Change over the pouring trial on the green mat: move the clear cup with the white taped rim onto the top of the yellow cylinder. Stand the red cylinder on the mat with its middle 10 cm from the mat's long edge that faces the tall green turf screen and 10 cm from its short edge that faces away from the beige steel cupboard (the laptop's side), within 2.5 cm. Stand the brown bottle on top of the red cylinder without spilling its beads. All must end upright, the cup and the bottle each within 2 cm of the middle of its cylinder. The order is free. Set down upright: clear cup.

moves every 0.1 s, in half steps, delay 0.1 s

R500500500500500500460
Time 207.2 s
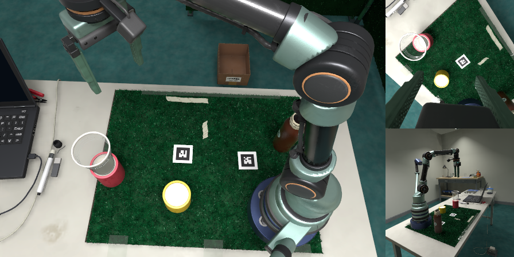C564 R468602328500600501573500568080

R493508496500504500460
R479518492501510498460
R463536484499522498465
R447552475499538496500
R438564469500550494500
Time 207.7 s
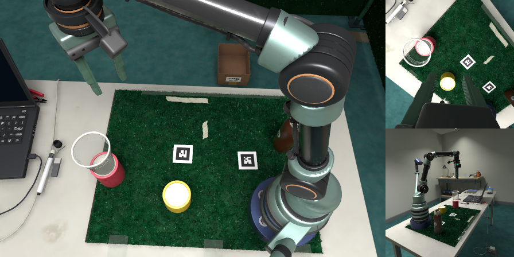C564 R462608326502600500581499559040

R436572468500560492500
R436574468502564492500
R435570470504564493500
R439568473504562493500
R442568476504556493500
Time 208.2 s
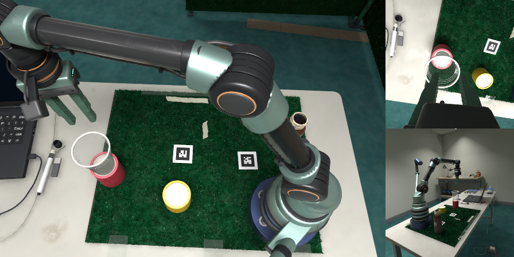C564 R445627317509600498599491507030

R451558481503542495500
R465544484503526497500
R478526490502512501500
hold
R498500501500502500500
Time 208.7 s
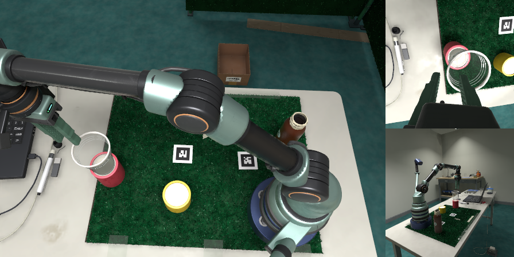C564 R435638312512599498597487479030

hold
R499500502500500500500
hold
R502510501
R502524501
R502538501
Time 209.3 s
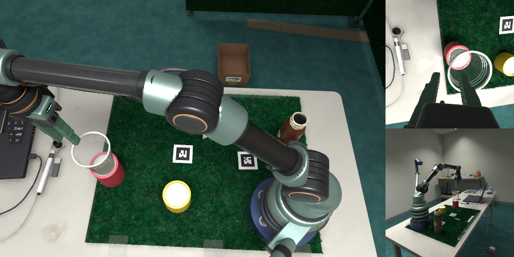C564 R435640312513599498597487478030

R504548501
R504544499
R504528499
R502514499
hold
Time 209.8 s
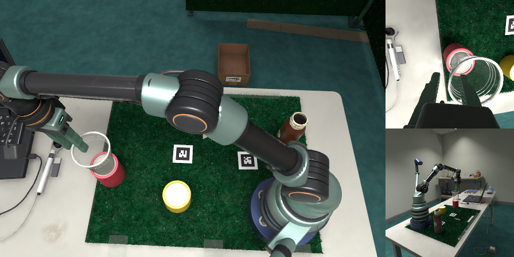C564 R436649312513599498597487478030

hold
R500500500500500500470
hold
hold
hold
hold
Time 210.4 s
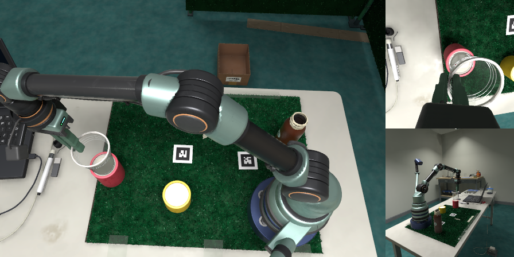C564 R436650312513599498597487478003

hold
R500498500
R500486500
R500474500
R500468500
R501470498
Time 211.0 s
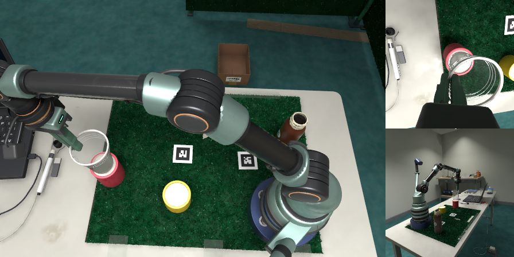C564 R436647312512599498597487478003

R500480500
hold
hold
R502500499
R516502494
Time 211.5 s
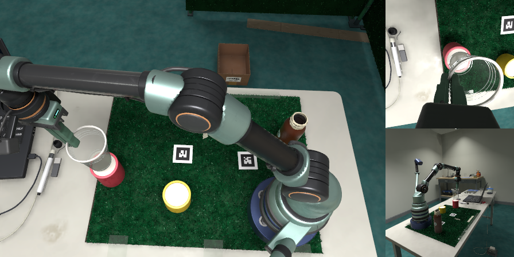C564 R437643312513599498597487478003

R537502487500498500500
R562500475500496500500
R583498466500496500500
R597498464500496500500
R596500466499496498500
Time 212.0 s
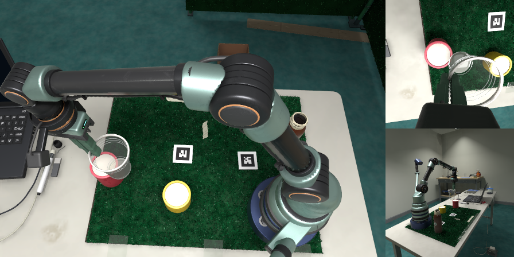C564 R454643305511599498598489481003

R597502464499494498500
R597506464499494498500
R594518467499492498500
R582528472499492498500
R557532480
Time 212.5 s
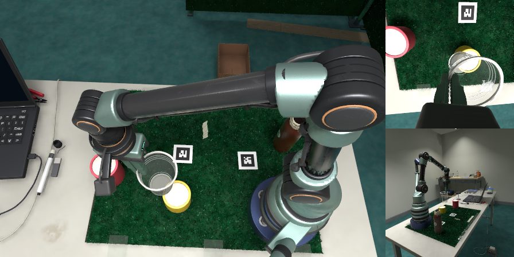C564 R476646297512599499598488487003

R530530489501498498500
R514518495
R504506499
hold
hold
R500516500
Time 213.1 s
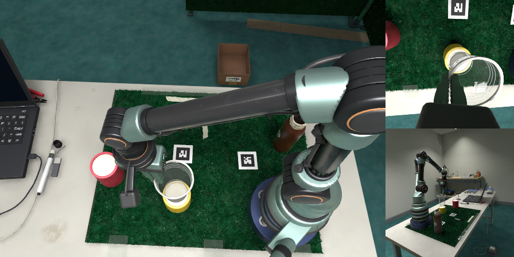C564 R482651295513599499598487488003

R500532500
R500532500
R500522500
R500510500
R500504500500500500523
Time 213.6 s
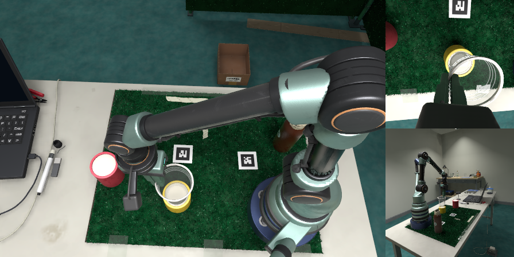C564 R482656294513599499598487488003

hold
hold
hold
hold
hold
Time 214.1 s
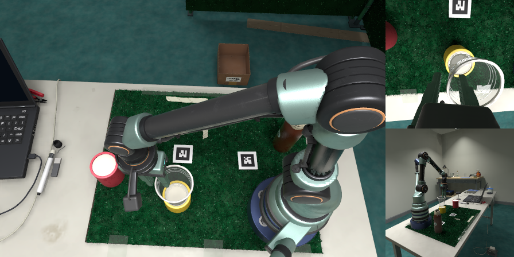C564 R482657295513599499598487488026

hold
R498480501
R491460502
R479448509499500502500
R462450517499500504540
R435468528500500506540
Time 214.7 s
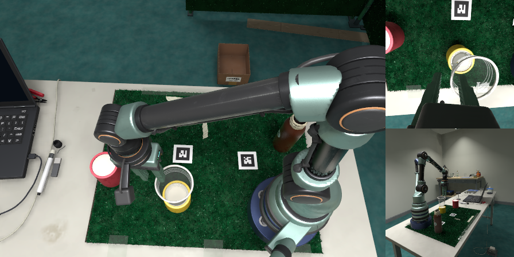C564 R479649296512599499599488488026

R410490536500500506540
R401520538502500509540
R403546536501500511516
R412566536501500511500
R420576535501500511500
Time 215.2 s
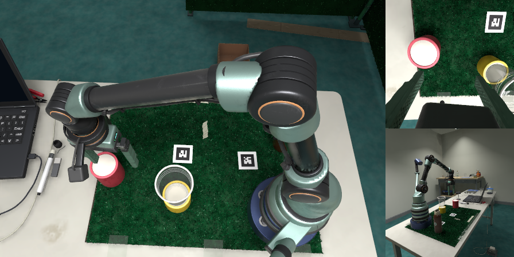C564 R456652306505600499599495488080

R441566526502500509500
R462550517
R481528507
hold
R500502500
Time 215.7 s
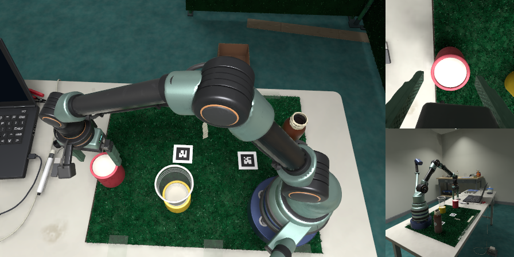C564 R445665311501600500599499488080

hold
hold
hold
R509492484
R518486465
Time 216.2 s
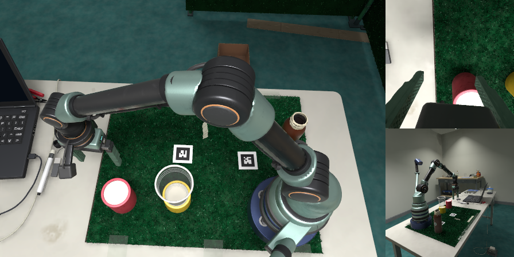C564 R445665310501600500599499488080

R528486448
R535492439
R529508452
R518520472500500500500
R509518488
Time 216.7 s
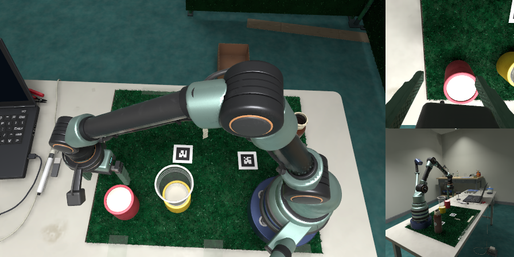C564 R452664298500600500599500488080

R503506497
hold
hold
R508504486
R518508470
R522516463
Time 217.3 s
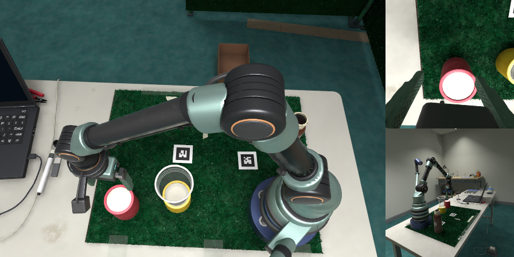C564 R455666294500600500599500488080

R519526468
R511542480
R504554493
R501544498
R501528498
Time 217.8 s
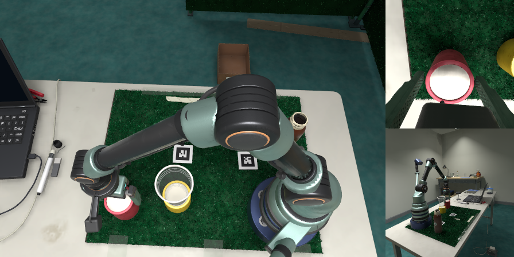C564 R457676289501600500599499488080

hold
R500502500
R500500500500500500485
hold
hold
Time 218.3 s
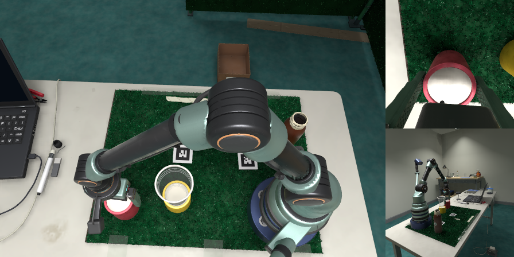C564 R457678289500600500599500488071

hold
R500498500
R502484501500500500492
R502470501
R500460500
R498460501
R498472499
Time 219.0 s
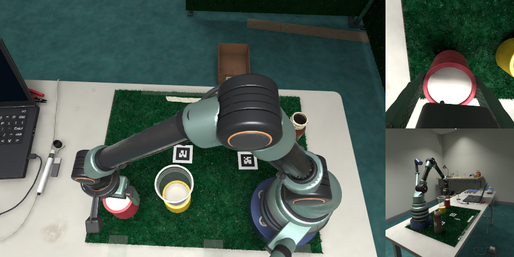C564 R458673289500600500599500488070

R500490500
hold
hold
R503500521
R504502547
R506502578
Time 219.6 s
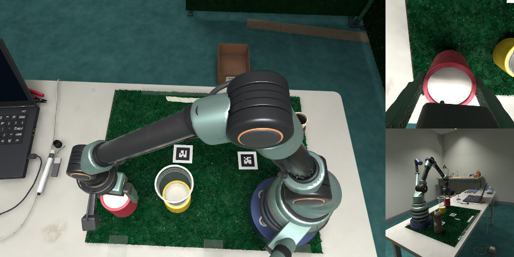C564 R458670291501600500599499488070

R508502602
R511498613
R510496610
R508496610
R507496614
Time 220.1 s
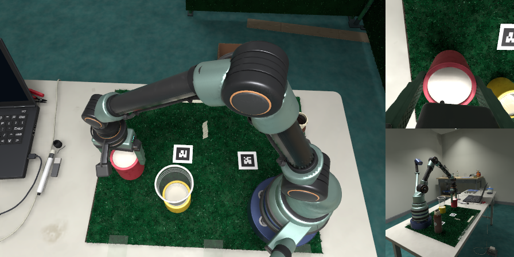C564 R460670316501600500599499488070

R507496614
R509498612
R508506610
R506518601
R504530571
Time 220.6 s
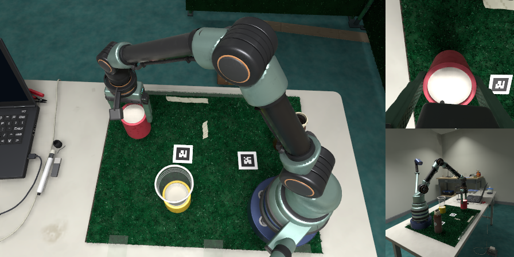C564 R463670348501600500599499488070

R502538540
R500532515
R499518504
R500508500
R500502500500500500514
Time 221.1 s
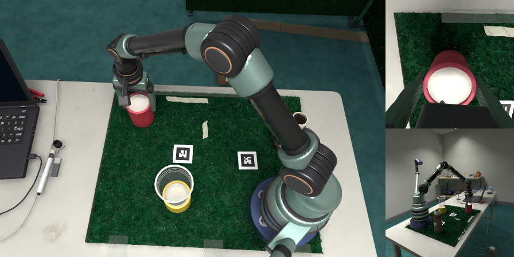C564 R463678356501600500599499488070

R500500500
hold
hold
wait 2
R500482500
R502462501
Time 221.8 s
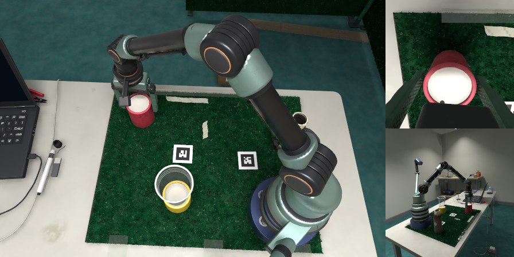C564 R463678356501600500599499488080

R506448500
R518446496500500500478
R545450487499500498500
R575458476497500495500
R592466475497502495500
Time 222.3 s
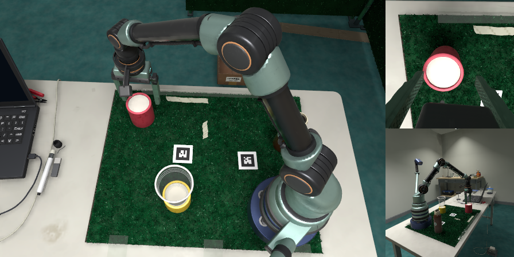C564 R468666355501600500599499488068

R600472473495502495500
R603476470495500495500
R604476468493500494500
R603476470493502494500
R602476474491502494500
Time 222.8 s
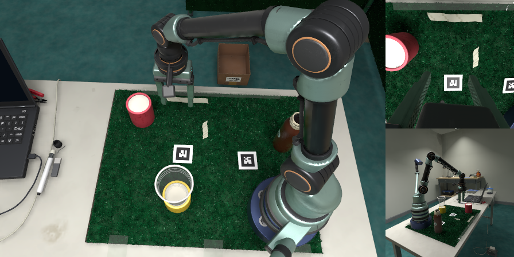C564 R494658347504600497599495487058

R604476474491502494500
R602476475491502495500
R599476477490500497500
R599476479490500497500
R598478481490502499500
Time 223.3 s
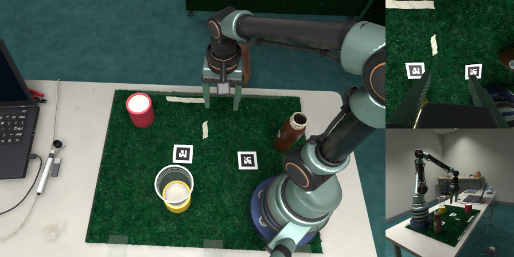C564 R522651341507599490599491487058

R598480481489502501500
R598484483489502503500
R597488487490502506500
R596492490492502508500
R585498494494502509500
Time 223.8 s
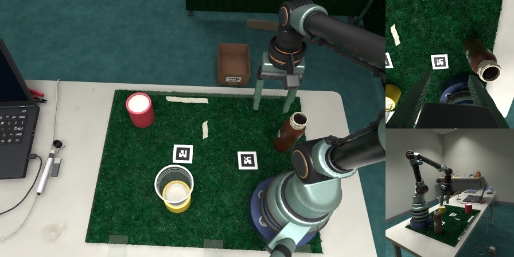C564 R551646337504598481599494486058

R566504495496500507500
R540506498498500506500
R516504500
hold
hold
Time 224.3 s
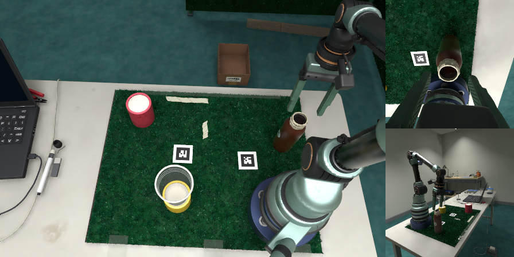C564 R568647336497598478599500485058

hold
R498500501
R498500501
R497500503
hold
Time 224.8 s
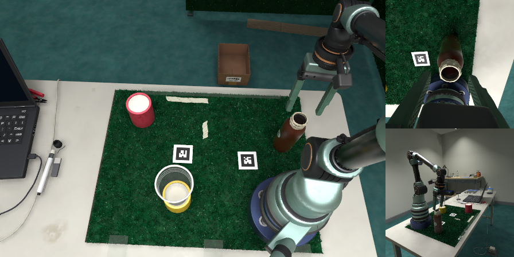C564 R567647336497598478599499485058

hold
hold
R502516494498500499500
R501532488496500501500
R500542485
R499544487
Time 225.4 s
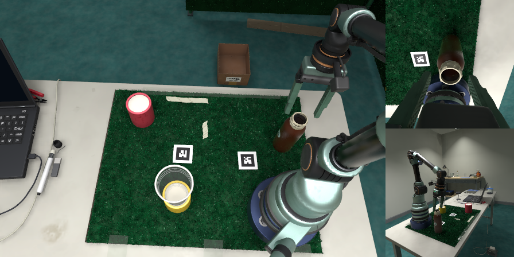C564 R567651335497597476599499485058

R501534490
R500520494500500500472
R501508498
R501504498
R500502500
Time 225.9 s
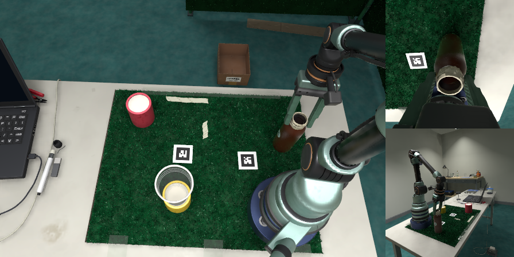C564 R567658333497597476599500485036

hold
hold
R496498501501500498490
R494480500
R496458499
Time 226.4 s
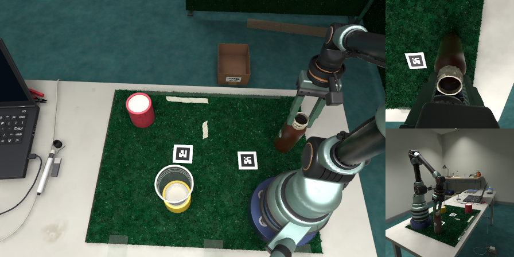C564 R567658333497597476599500485035

R502444501500500500500
R501444502
R500464500
hold
hold
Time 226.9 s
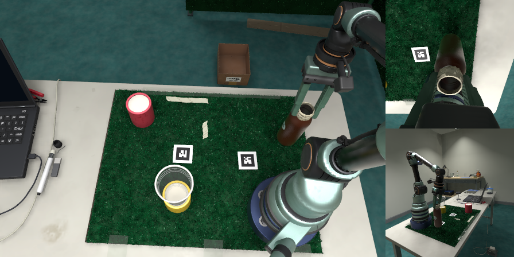C564 R566646333497597476599499485035

hold
hold
hold
R502500501
hold
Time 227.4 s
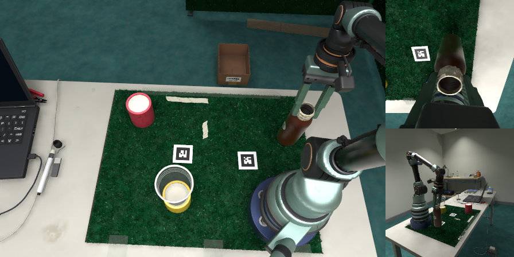C564 R567646333497597476599499485035

hold
R500498500
hold
R498498499500498500500
R482496504500490500500
R463492509500478500500
